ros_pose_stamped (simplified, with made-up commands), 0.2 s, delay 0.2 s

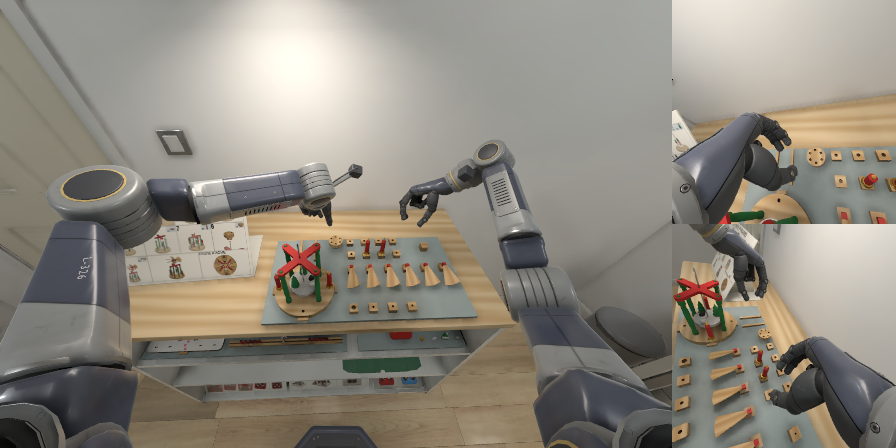R 614 -220 193, -26 22 -94, 65 76 0, 31, tips 15 24 125, 24 70 126, 6 70 126, -10 40 66, -21 39 60. L 624 33 189, 12 -23 -97, -89 -45 0, 30, tips 15 -24 125, 24 -70 125, 6 -69 125, -10 -40 66, -21 -39 59. Base. Camera 119 0 619, 74 1 -67, 1 -100 0
right_pose: {position: {x: 0.6142, y: -0.2204, z: 0.1930}, orientation: {x: -0.341, y: -0.924, z: -0.059, w: 0.164}}
right_gripper: {position: 0.0313}
right_thumb: {thumb_x: 0.0148, thumb_y: 0.0236, thumb_z: 0.1248}
right_index: {index_x: 0.0240, index_y: 0.0696, index_z: 0.1258}
right_middle: {middle_x: 0.0065, middle_y: 0.0702, middle_z: 0.1256}
right_ring: {ring_x: -0.0101, ring_y: 0.0401, ring_z: 0.0663}
right_little: {little_x: -0.0210, little_y: 0.0387, little_z: 0.0598}
left_pose: {position: {x: 0.6235, y: 0.0334, z: 0.1890}, orientation: {x: 0.845, y: -0.519, z: 0.112, w: 0.066}}
left_gripper: {position: 0.0299}
left_thumb: {thumb_x: 0.0148, thumb_y: -0.0242, thumb_z: 0.1246}
left_index: {index_x: 0.0241, index_y: -0.0696, index_z: 0.1254}
left_middle: {middle_x: 0.0061, middle_y: -0.0685, middle_z: 0.1248}
left_ring: {ring_x: -0.0103, ring_y: -0.0403, ring_z: 0.0661}
left_little: {little_x: -0.0210, little_y: -0.0394, little_z: 0.0595}
base: {forward: 0.0000, left: 0.0000, turn_left: 0.000}

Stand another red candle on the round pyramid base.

right_pose: {position: {x: 0.6140, y: -0.2203, z: 0.1929}, orientation: {x: -0.341, y: -0.924, z: -0.059, w: 0.164}}
right_gripper: {position: 0.0309}
right_thumb: {thumb_x: 0.0149, thumb_y: 0.0235, thumb_z: 0.1248}
right_middle: {middle_x: 0.0064, middle_y: 0.0703, middle_z: 0.1256}
right_ring: {ring_x: -0.0101, ring_y: 0.0400, ring_z: 0.0659}
right_little: {little_x: -0.0208, little_y: 0.0386, little_z: 0.0598}
left_pose: {position: {x: 0.6236, y: -0.0413, z: 0.1720}, orientation: {x: 0.887, y: -0.438, z: 0.129, w: 0.062}}
left_gripper: {position: 0.0297}
left_thumb: {thumb_x: 0.0150, thumb_y: -0.0250, thumb_z: 0.1238}
left_index: {index_x: 0.0247, index_y: -0.0700, index_z: 0.1256}
left_middle: {middle_x: 0.0060, middle_y: -0.0690, middle_z: 0.1247}
left_little: {little_x: -0.0216, little_y: -0.0395, little_z: 0.0591}
